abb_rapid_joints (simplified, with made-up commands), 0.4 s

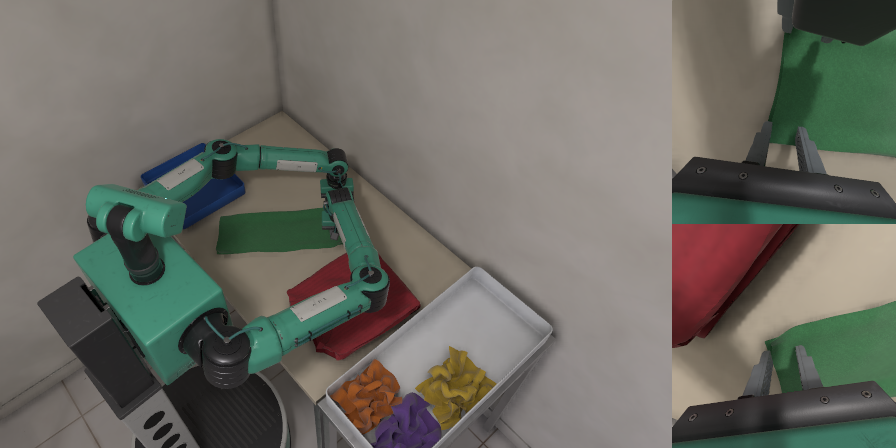R joints 80 13 -95 72 -98 74 -166, 672 5 36, 6 8 -100, -73 68 1, 31. L joints 82 12 -97 49 -84 78 86, 752 95 36, -7 -8 -99, -77 64 0, 31. Torso joints 642. Base. Camera -114 -799 1543, 43 44 -79, 72 -69 0
T_ROB_R: MoveAbsJ [80.3,12.7,-95.4,72.2,-97.7,74.4,-166.4], v10, fine, tool0;
T_ROB_R: g_MoveTo 30.6;
T_ROB_L: MoveAbsJ [81.9,12.3,-97.1,49.1,-84.2,78.2,86.4], v10, fine, tool0;
T_ROB_L: g_MoveTo 30.9;
Set_torso [641.7];
Set_base [0.0,0.0,0.0];

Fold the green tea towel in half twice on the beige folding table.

T_ROB_R: MoveAbsJ [79.4,11.7,-96.0,70.8,-98.6,73.1,-167.4], v40, fine, tool0;
T_ROB_L: MoveAbsJ [80.8,12.0,-97.2,47.8,-84.3,77.5,85.1], v40, fine, tool0;
Set_base [0.1,-0.1,0.0];
